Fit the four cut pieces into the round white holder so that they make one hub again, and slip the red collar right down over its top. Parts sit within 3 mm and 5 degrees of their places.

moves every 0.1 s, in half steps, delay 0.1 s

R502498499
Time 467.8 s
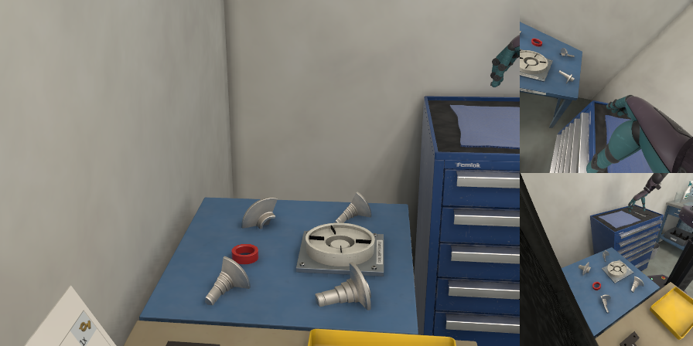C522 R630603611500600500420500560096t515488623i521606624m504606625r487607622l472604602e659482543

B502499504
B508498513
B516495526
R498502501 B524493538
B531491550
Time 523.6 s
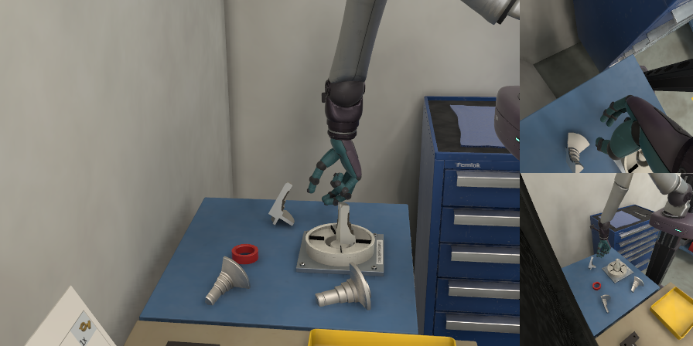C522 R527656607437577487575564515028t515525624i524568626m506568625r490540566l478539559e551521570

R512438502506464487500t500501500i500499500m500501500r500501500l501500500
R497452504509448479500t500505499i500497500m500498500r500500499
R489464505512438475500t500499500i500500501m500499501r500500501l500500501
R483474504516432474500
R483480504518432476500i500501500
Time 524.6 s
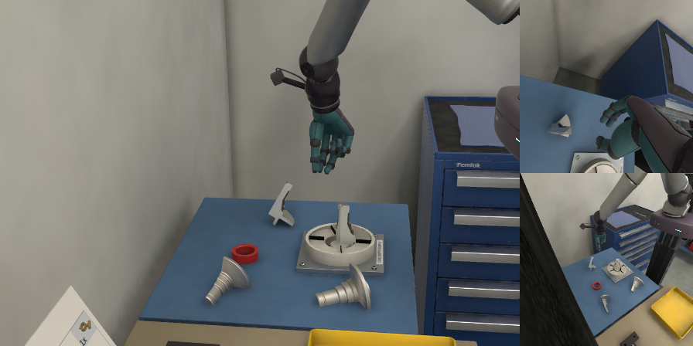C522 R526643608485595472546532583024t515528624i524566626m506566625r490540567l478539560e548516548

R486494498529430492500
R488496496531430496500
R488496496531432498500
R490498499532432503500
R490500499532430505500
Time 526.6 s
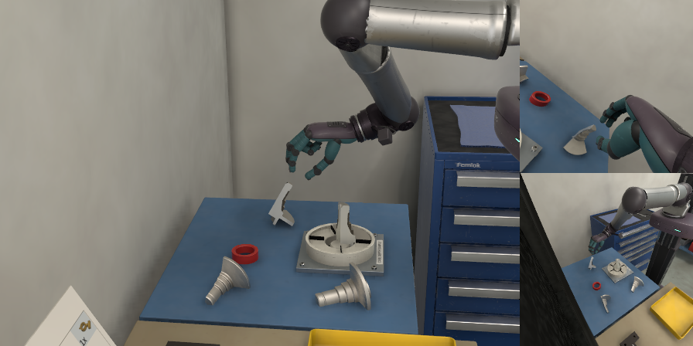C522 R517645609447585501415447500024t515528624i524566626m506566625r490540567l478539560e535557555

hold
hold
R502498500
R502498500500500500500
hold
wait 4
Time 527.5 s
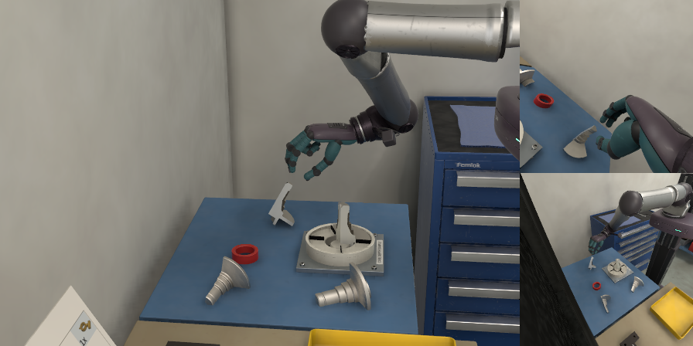C522 R517645609444583497417444496024t515528624i524566626m506566625r490540567l478539560e536561559

hold
R498502498502494500500
R495504495504488501500
R489510492508480499500
R483516490508476499500
R481522489508480501500
R481524491506486501500t500504501i500494500m500495500
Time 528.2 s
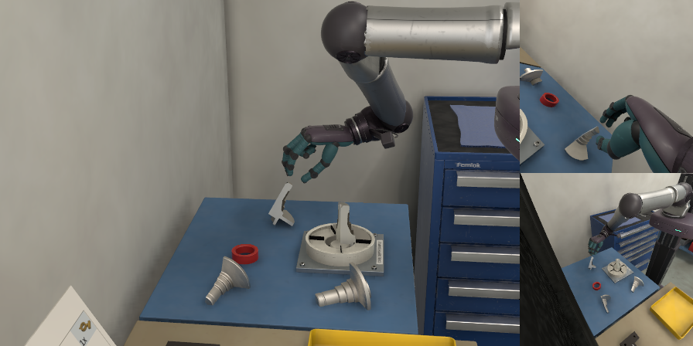C522 R515647608445583495418445486024t515528624i524566626m506566625r490540567l478539560e536564559

R487522494
R490514497t500505500i500494500m500494500
Rt500506500i500494500m500494500
R500502500t500506500i500494500m500494500
Rt500505500i500493500m500494500
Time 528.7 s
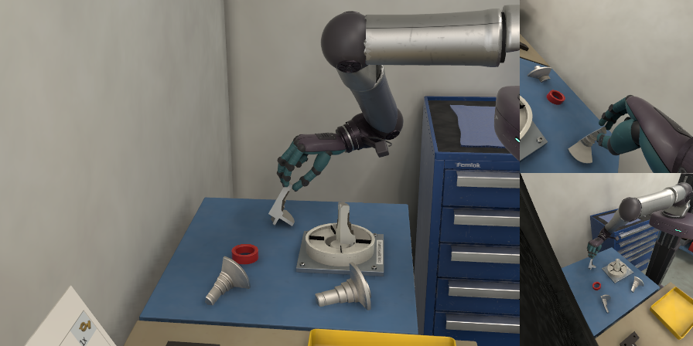C522 R511651607445583493419445479011t515533625i524559626m506559626r490540567l478539560e536567558

Rt500501499i500494499m500494499
Rt500505499i499497499m500498499r500500499
Rt500511497i498497498m499497498r500500498l501500498
Rt501516495i498495498m499495497r500500497l501500497
Rt502516494i498493497r500500497
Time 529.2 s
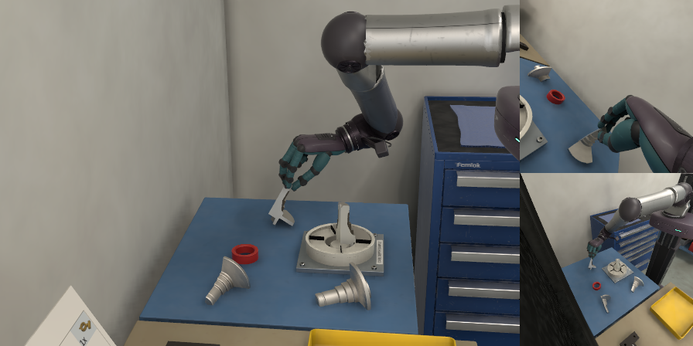C522 R511651607445583493419445479003t515537625i524554626m506554626r490540566l479539559e536567559

Ri498491497m500493497r500500497l501500497
Rr500500497
Rr500500497l500500498
Rt501514495r500500497l500500498
R502494500
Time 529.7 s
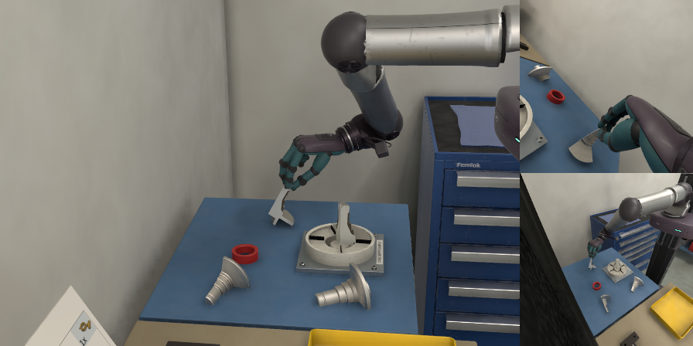C522 R511651607445583493419445479001t515538624i524554626m506554625r490540561l479539555e536567559

R502488498500498500500r500501497l500501498
R502478498
R503470496500494500500
R503466494500482498500r500501499l500501499
R506470489501468494500e501486508
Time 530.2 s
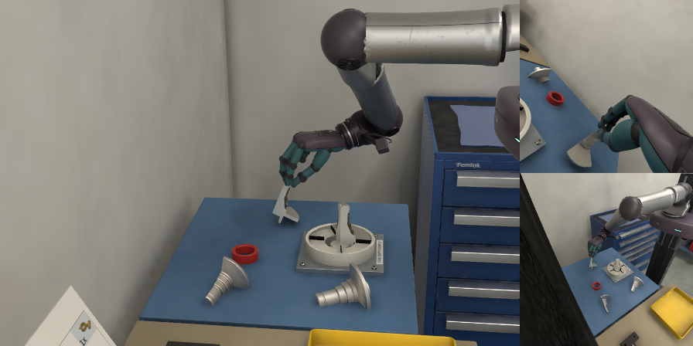C522 R511648607445583493419445478001t515538624i524554626m506554626r490541557l479540552e536565558

R509474483501452490500
R511478477503438490500r499501499l500501499
R512480473504430488500
R511482469506426489500
R511482469508426489500
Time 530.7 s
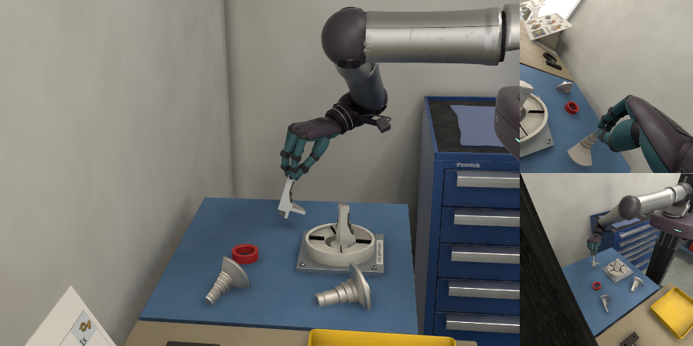C522 R513643602456587477429451449001t515538624i524554626m506554626r490542556l478542551e536566560

R511482469508426489500
R511482469509428491500
R511482469511428492500
R509482467511426494500e533368567
R509480467513426494500e543354583
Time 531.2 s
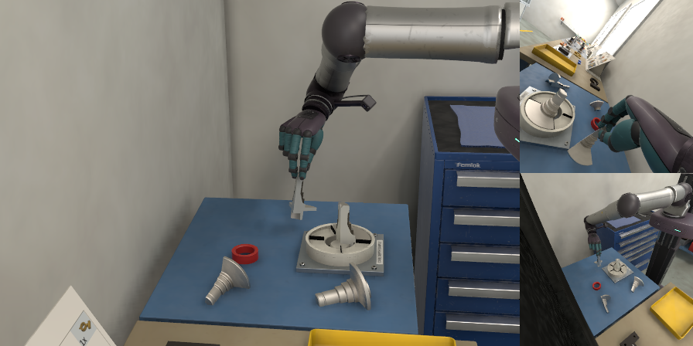C522 R516641595480592465464460416001t515538624i524554626m506554626r490542556l478542551e537563562

R509476469514424498500e541372567
R507472469516420500500e520428513
R507480465514424500500e496474471
R508482461514426500500
R510482459514426502500
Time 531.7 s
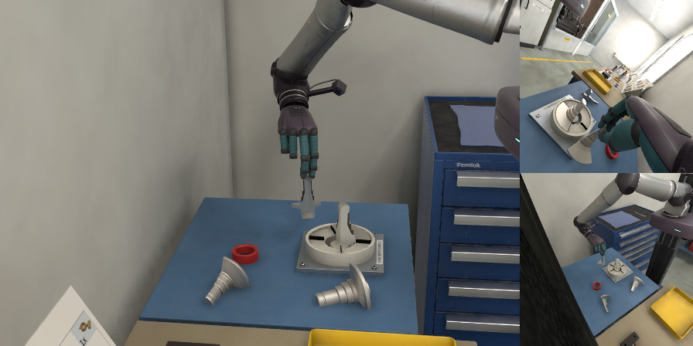C522 R519637589502595470514470406001t515538624i524554626m506554626r490542556l478542551e542542570

R514482462514428502500
R516486462512434504500
R520492462510444503500
R524498463508460503500
R527504466504476501500
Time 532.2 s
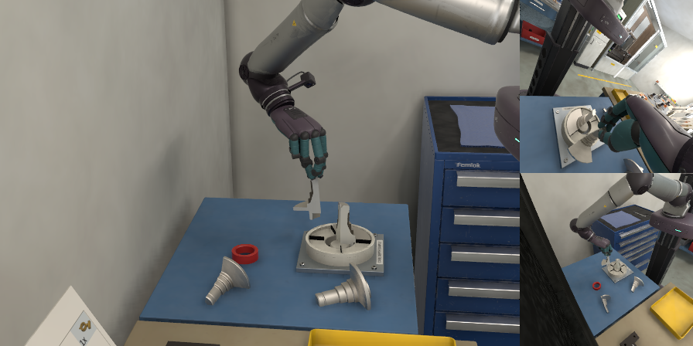C522 R521635581512598483560479423001t515538624i524554626m506554625r490542556l478542551e539538553

R526506473502490500500
R521506483
R512502490
hold
hold
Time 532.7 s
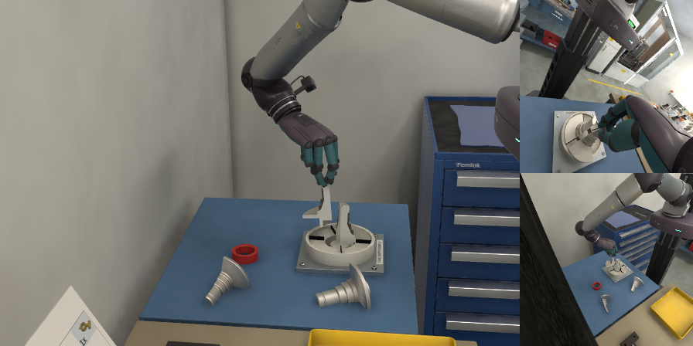C522 R526636576513598486568481429001t515538624i524554626m506554625r490542556l478542551e539536546

hold
hold
hold
hold
R504500499
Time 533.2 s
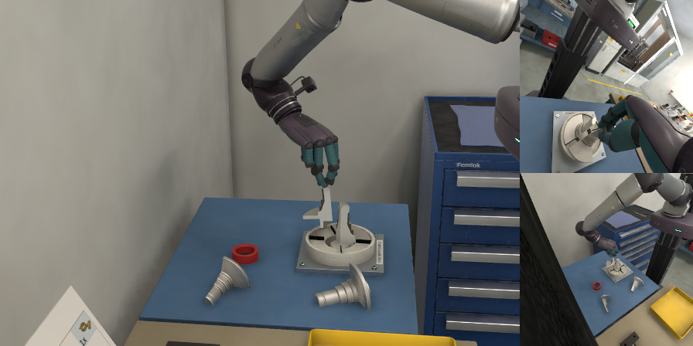C522 R526636575513598486568481429001t515538624i524554626m506554625r490542556l478542551e539536546

R507504497500498498500
R511510494
R512514490
R512518490500500498500
R511520492
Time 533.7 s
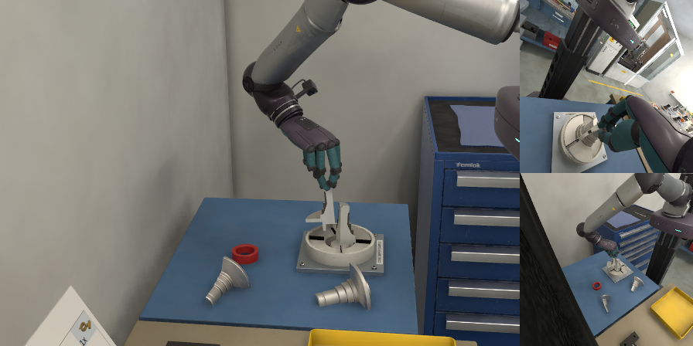C522 R527638574514598486568480430001t515538624i524554626m506554625r490542556l478542551e538537545

R509520495
R507518497
R502512498
R502508498
hold
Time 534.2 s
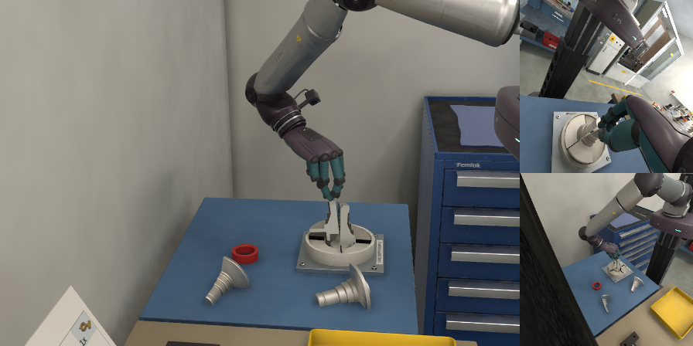C522 R528643573515598486568480430001t515538624i524554626m506554625r490542556l478542551e537539545

R502500500
hold
hold
hold
Rt501514495i498491496m499493496r500501500
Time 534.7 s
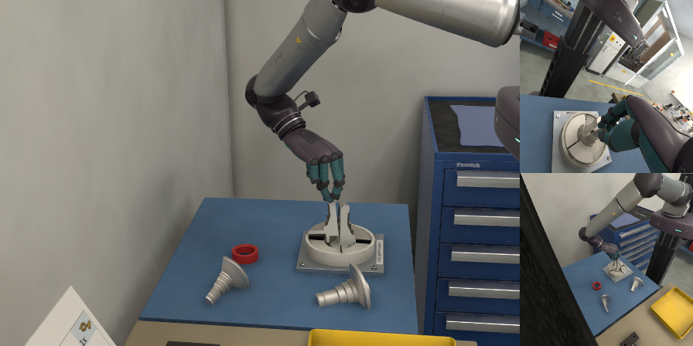C522 R528643573515598486568480430001t515538624i524554626m506554625r490542556l478542551e537540545

hold
hold
R502498498
R502500498
R504502499
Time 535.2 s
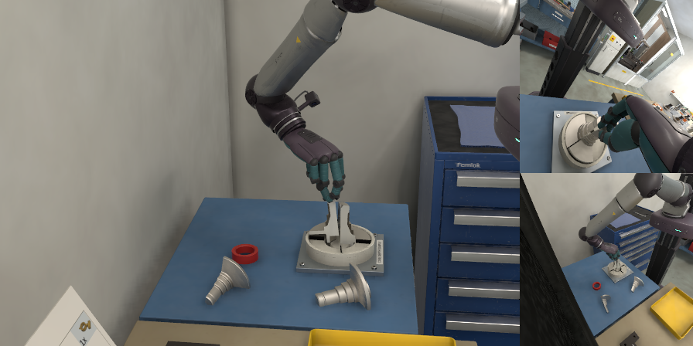C522 R528643573515598486568480430000t515538624i524553625m505553625r490543556l478542551e537540545

R504504499
R504504501
R502506500
hold
R502502500
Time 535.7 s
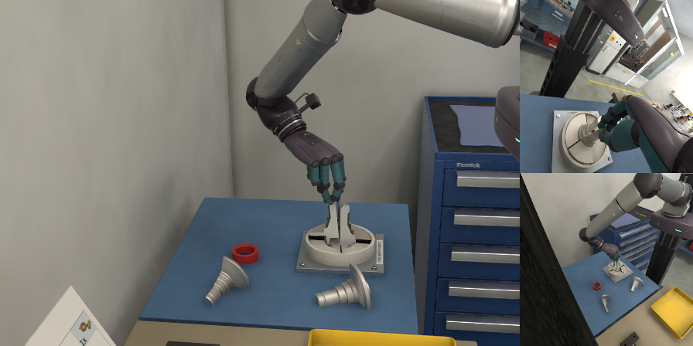C522 R529645573515598486568480430000t515538624i524553625m505553625r490543556l478542551e537540545

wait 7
R502500500t501507498i499496499m500497499
Rt500501500i500499500m500499500
Rt500498500i500502500m500502500
Rt500497500i500504500m500503500
hold
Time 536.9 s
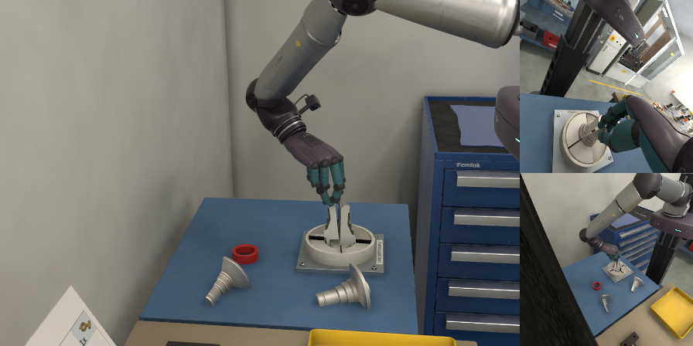C522 R529645573515598486568480430003t515536625i524554625m505555625r490543556l478542551e537541545

hold
Rt500500499m500501499
Rt500501500m500500499
R500498500i500503500
R500498502
R500496502
R499492504
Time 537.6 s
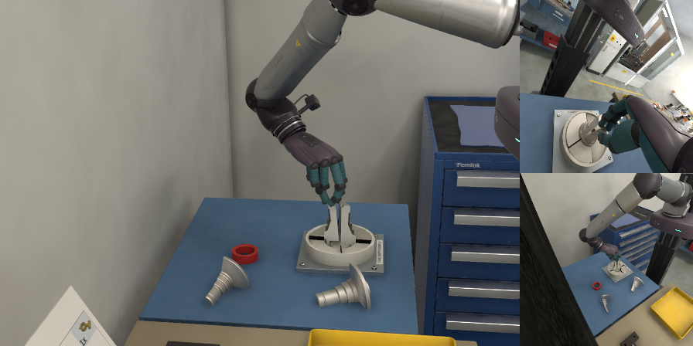C522 R528645573515598486568480430007t514535625i524557625m505558625r490543556l478542551e537541545

R500484500500498502500i500501501
R499474494500492502500
R504468474502478502500t500489500i500511500m500511500r500498503l501498502
R509466449503462505500r500497504l500499503
R515470423505446509500m501509501r500498506l501498506
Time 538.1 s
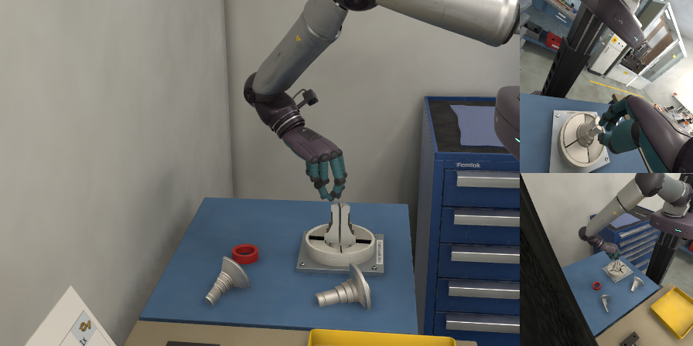C522 R528641572515598487571480433013t514533625i524561626m505560625r490542557l478541551e538538543

R519478408506434511500l500499504
R523486400506428511500m501501500r500499503l500500502
R525494397505424511500r500500502l500500502
R525502397502424512500r500500502e559472369
R525510397500424512500r500500502e569490360
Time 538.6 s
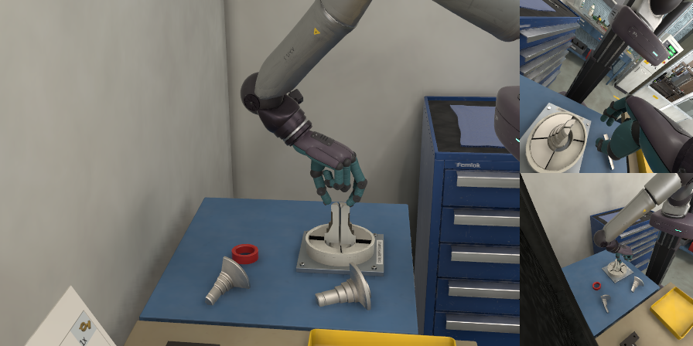C522 R531637553511599498596489473030t514524625i524569625m506569625r490540564l478540557e545527518

R524522402498428512500r500500502l501500501e573508361
R523538408498432512500e571526371
R519546426499444510500e560534395
R514546445499458508500l500499501e541532429
R509534469499476504500e522522463
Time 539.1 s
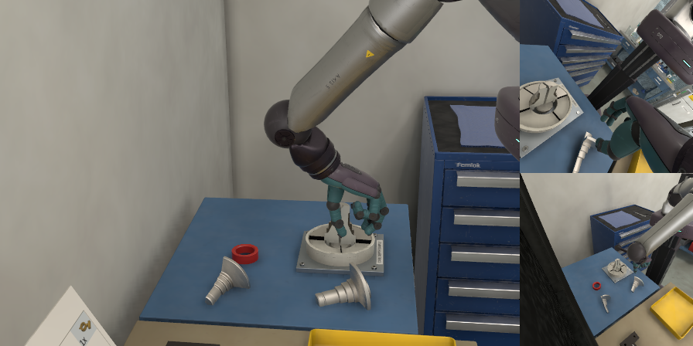C522 R536643532502600500597498525030t514524625i524569625m506569625r490540566l479540559e560529489

R506518487498488502500e508512485
hold
hold
hold
hold
R502500502
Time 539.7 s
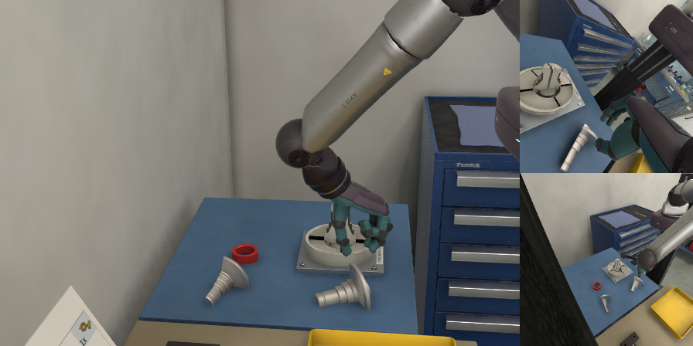C522 R536648528500600500593500536030t514524625i524569625m506569625r490540566l479539560e563531485

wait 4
R503498505
hold
hold
hold
R502500502
hold
Rt501502500
R502506502t501506499i500497500m500498500r500501499l500500499
R502514502t500501500i500499500m499500500r500501500l500501500
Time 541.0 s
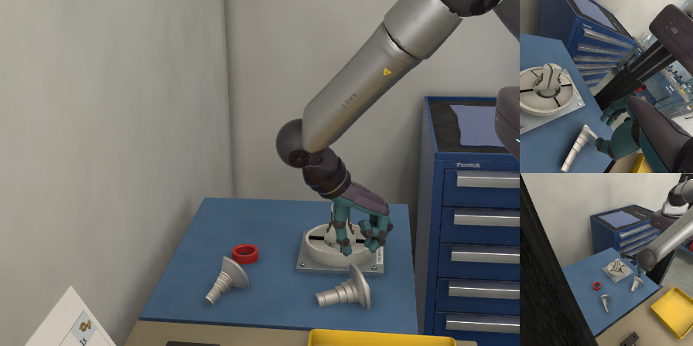C522 R537648528500600500593500536029t515525625i524569625m506569625r490540566l479539560e563531485

R502528500i500499500m500499500
R500538500502502500500
R500544502l501500500
R500542502
R502538502
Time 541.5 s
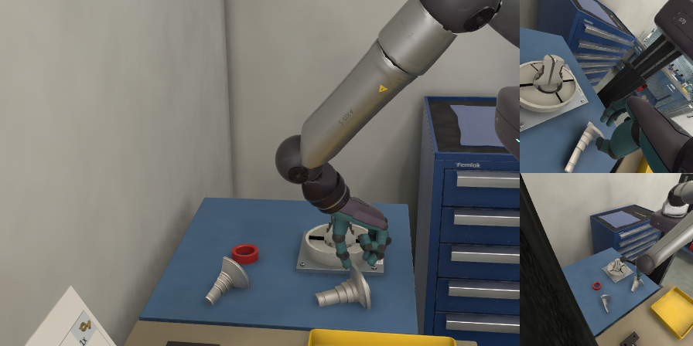C522 R536655528500600501593499535027t515526625i524568625m506568625r490541566l479540560e561536484

R504534503t500506500i500495500m500495500
R502526502
R502518502t500506500i500495500m500495500
Rt500505500i500495500m500495500
Rt500505500i500495500m500495500
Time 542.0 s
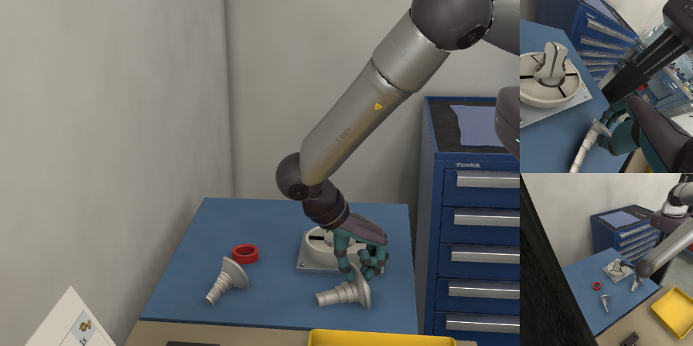C522 R536661528500600501594500535015t515532625i524562625m506562625r490541566l479539560e558542484

Rt500505500i500494500m500495500
Rt500505500i500494500m500495500
Rt500505500m500499500
Rt500502499i499498499m500499499
Rt501514495i498493497m499493497r500500498l500500499
Rt503525488i497486494m499487493r500500497l500500497
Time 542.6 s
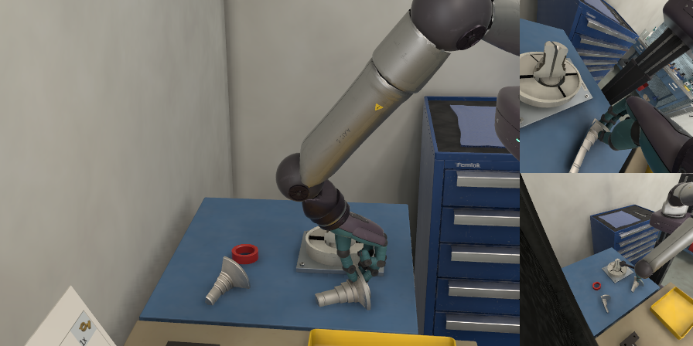C522 R536662528500600501594500535005t515538625i524557626m506557626r490541566l479539560e558542484

Rt504532483i496482492m499484491r500500497
Rt504531484r500500497l501500497
Rr500500497
Rr500500497l501501498
R502492502t504531484r500500497l500500498
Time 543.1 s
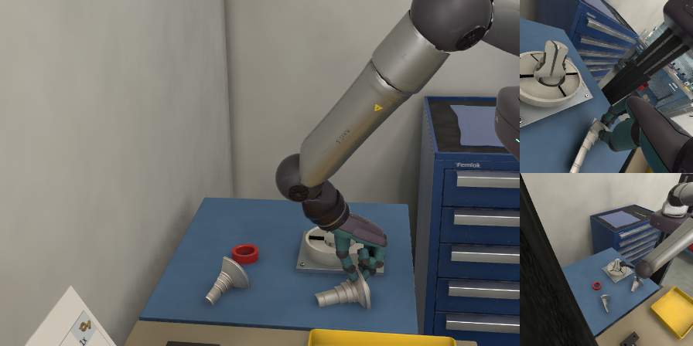C522 R536662528500600501594500535001t515540624i523556625m509556625r490541562l479540556e558542484

R502484502
R497472506497502504500m496485492r500501497l500500498
R488462512495506505500
R472458528490518515500
R453462546485530522500i497484493m495484492r500501498l500501499
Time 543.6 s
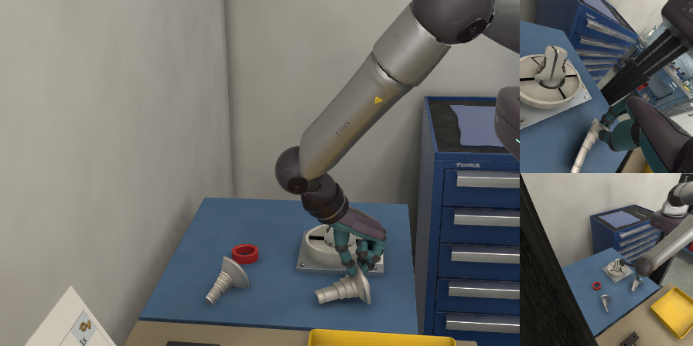C522 R535658528499600499594501534001t515539624i523555625m510556625r490541558l479540553e559539485

R440472566481542532500
R434480581480548538500
R436488590482552544500
R438492592483554546500
R444494595487554547500
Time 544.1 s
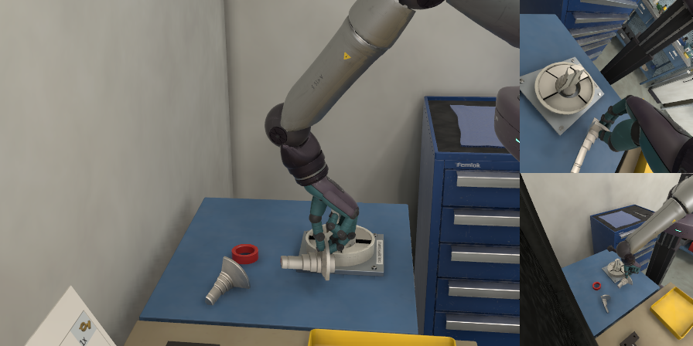C522 R522653541475596491597526504001t515539624i524555625m510556625r490542556l478541551e551530502

R446496595491554547500t505532484m495484491r499501500l500501499
R448498596495554548500
R450500594499554550500
R452502594503554549500
R456504597507554550500
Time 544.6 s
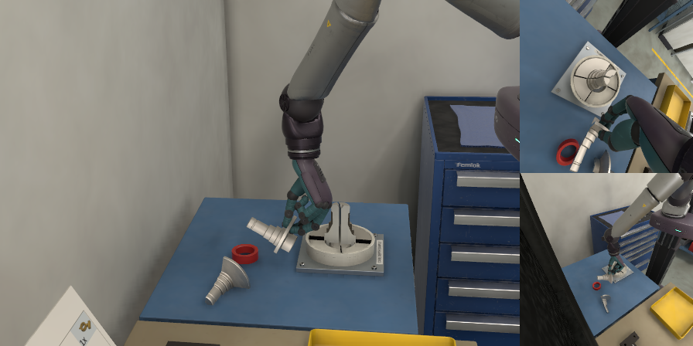C522 R508653562441581503575556465001t516539624i524555625m510555625r490543556l478542551e545525522

R458506597511554548500
R462508598515554547500
R468512598518554543500t505533483i496485494m495483491e479542521
R474518597521552539500e471566488
R481524586521544533500e469586463
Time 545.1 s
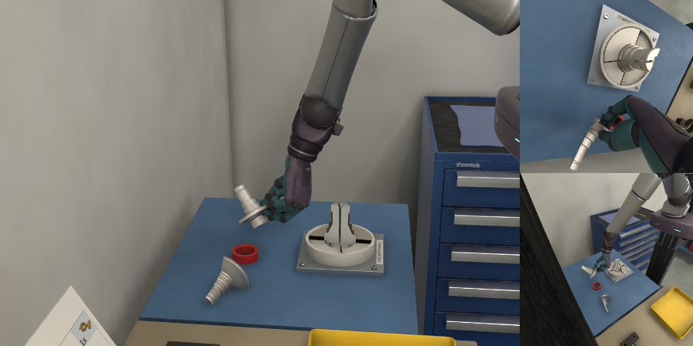C522 R498654585425555537533579448001t516539624i524555625m509555625r490543556l478542551e542526537

R486528567518534527500e473586464
R494528542512520518500
R499524518i497484492m497485491
R499514504503502505500
hold
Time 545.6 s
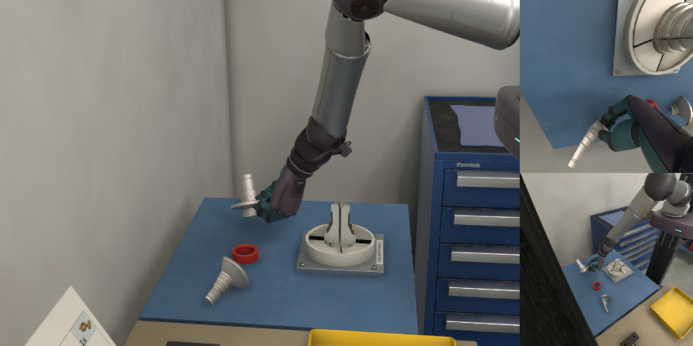C522 R495659600429537559506588453001t516539624i524556626m507555625r490543556l478542551e537541533

Ri496485494m499486493
hold
hold
Rt504532483i497482492
hold
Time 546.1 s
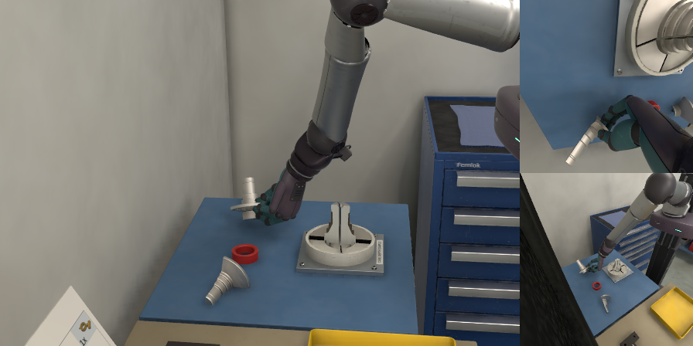C522 R495660600428536560506588453001t517540624i523557626m507555625r490543556l478542551e537543532

Rt503532484i496483493m498485492
Rt503532483i494486494
hold
Rm495483490
hold
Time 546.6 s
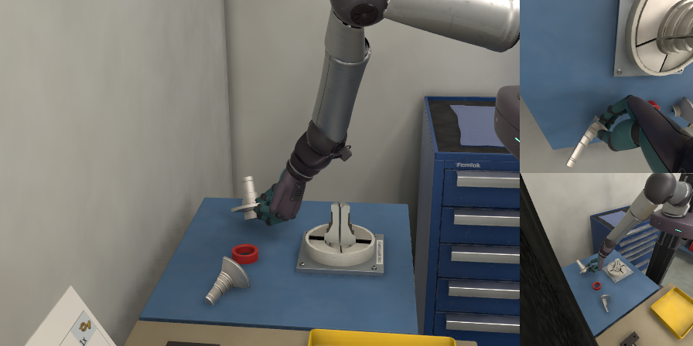C522 R495660600428536560506588453001t517539624i526556625m509555625r490543556l478542551e537543532

hold
Rm497485491
hold
R502496498i495484493m499486493
Rm502489495
